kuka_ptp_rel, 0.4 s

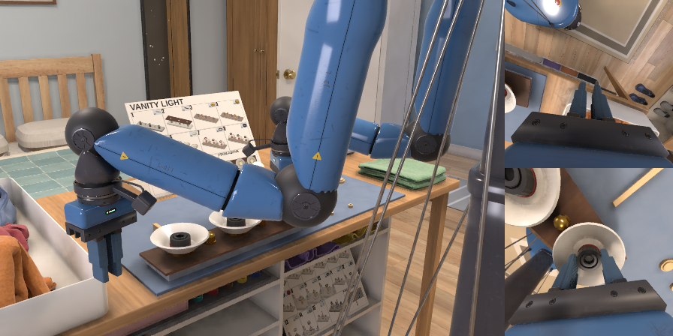R joints -18 -4 107 0 -103 148, 394 -113 878, 0 0 -100, 76 -64 -1, 43. L joints 35 2 111 0 -113 -35, 369 420 932, 0 0 -100, 0 100 0, 14. Torso joints 758. Base. Camera -226 811 1319, 58 -75 -31, -79 -61 0

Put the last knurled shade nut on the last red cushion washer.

R: PTP_REL {A1 0.04, A2 -0.11, A3 0.08, A4 0.04, A5 0.14, A6 16.57}
R: GRIP(58.0)
L: PTP_REL {A1 -0.01, A2 -0.03, A3 0.05, A4 0.00, A5 -0.01, A6 0.01}
